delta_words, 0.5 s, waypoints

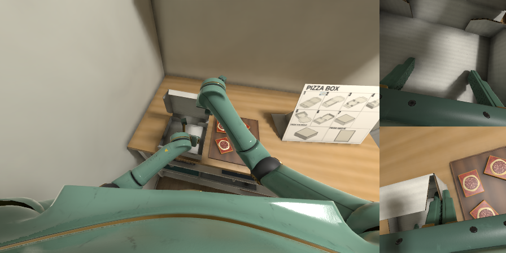R 97 442 394, 14 85 50, 96 0 -27, 2. L -4 614 338, 15 80 58, 97 0 -25, 95. Base. Camera 1512, 0 83 55, 100 0 0

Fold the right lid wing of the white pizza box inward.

R left 10 away 5 cw 18 tipleft 1 close 2 L left 2 down 4 tipaway 0 open 1 B500500500
